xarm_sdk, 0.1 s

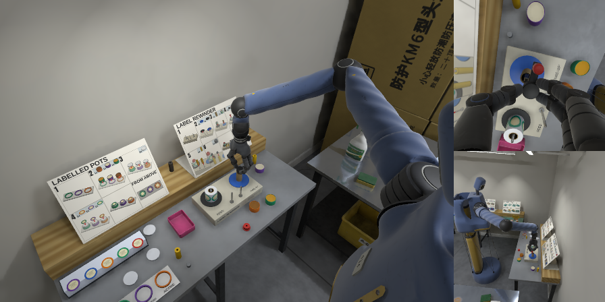R 699 -571 164, -1 -1 -100, -98 20 0, 23, tips 0 -23 176, 15 22 178, -15 24 178. Base. Camera 279 354 1155, 35 -67 -66, -88 -47 0
arm.set_servo_cartesian([699.1, -570.8, 163.7, 179.7, -0.5, -101.5])
arm.set_gripper_position(131)
arm.move_thumb(0.0, -23.1, 175.9)
arm.move_index(15.2, 21.9, 177.8)
arm.move_middle(-15.2, 23.6, 177.8)
base.move(0.0, 0.0, 0.0)

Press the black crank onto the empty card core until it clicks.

arm.set_servo_cartesian([705.7, -581.9, 156.1, 180.4, -1.2, -100.4])
arm.set_gripper_position(49)
arm.move_thumb(0.0, -11.2, 171.6)
arm.move_index(15.2, 13.5, 175.3)
arm.move_middle(-15.2, 15.3, 175.4)
